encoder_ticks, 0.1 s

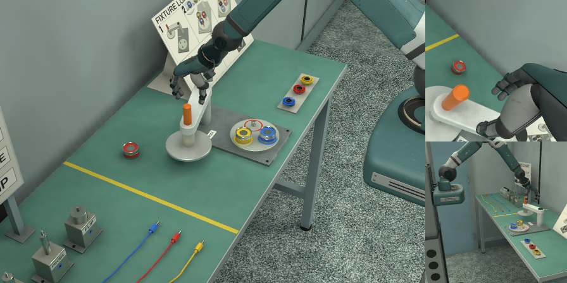R joints -3 43 101 2 0, 662 45 1031, -4 -1 -100, 100 5 -4, 54, tips 15 12 125, 21 82 126, 4 81 126. Torso joints 803. Base. Camera -50 1098 1989, 39 -64 -66, -86 -52 -1
2015,2540,3193,2066,2044,54,15,12,125,21,82,126,4,81,126,803,0,0,2048

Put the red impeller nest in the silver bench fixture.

1984,2616,3061,2129,2048,54,15,12,125,21,82,126,4,82,126,803,0,0,2048
